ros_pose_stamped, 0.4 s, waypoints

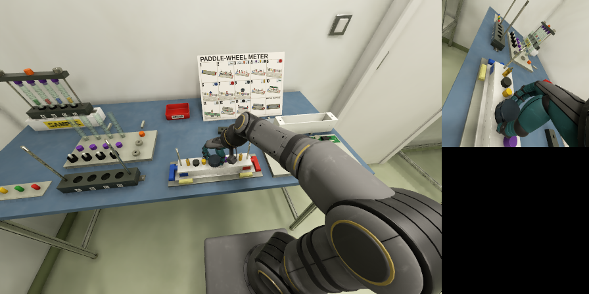R 392 128 65, 1 0 -100, 60 80 0, 45, tips 15 9 105, 20 67 105, 6 67 105. Base. Head -7 47. Camera 18 149 530, 68 -8 -73, -12 -99 0
pose: {position: {x: 0.3924, y: 0.1279, z: 0.0647}, orientation: {x: 0.316, y: 0.949, z: 0.000, w: 0.003}}
gripper: {position: 0.0452}
thumb: {thumb_x: 0.0152, thumb_y: 0.0088, thumb_z: 0.1047}
index: {index_x: 0.0204, index_y: 0.0665, index_z: 0.1054}
middle: {middle_x: 0.0056, middle_y: 0.0667, middle_z: 0.1053}
base: {forward: 0.0000, left: 0.0000, turn_left: 0.000}
head: {pan: -0.119, tilt: 0.822}

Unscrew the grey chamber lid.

pose: {position: {x: 0.3915, y: 0.1279, z: 0.0649}, orientation: {x: 0.598, y: 0.801, z: 0.000, w: -0.002}}
gripper: {position: 0.0516}
thumb: {thumb_x: 0.0142, thumb_y: 0.0058, thumb_z: 0.1047}
index: {index_x: 0.0205, index_y: 0.0690, index_z: 0.1054}
middle: {middle_x: 0.0056, middle_y: 0.0707, middle_z: 0.1053}
base: {forward: 0.0000, left: -0.0001, turn_left: 0.000}
